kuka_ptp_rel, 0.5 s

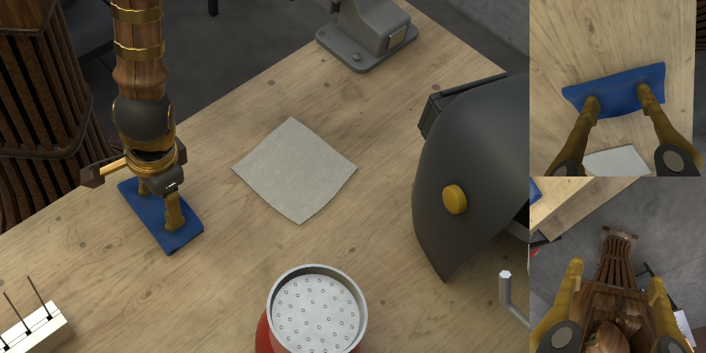R joints 133 5 76 110 129 70 -87, 294 50 1160, 0 0 -100, 0 -100 0, 100. L joints 131 26 -9 108 -28 -19 -48, 407 396 923, 0 0 -100, -76 -65 0, 60. Torso joints 474. Camera 869 545 1711, -55 0 -83, -6 100 4

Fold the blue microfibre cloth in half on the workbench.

R: PTP_REL {A1 -0.13, A2 -0.17, A3 -0.05, A4 -0.38, A5 0.02, A6 0.14, A7 -0.19}
L: PTP_REL {A1 -0.78, A2 0.28, A3 0.24, A4 -0.62, A5 0.01, A6 0.11, A7 -0.12}
L: GRIP(49.9)
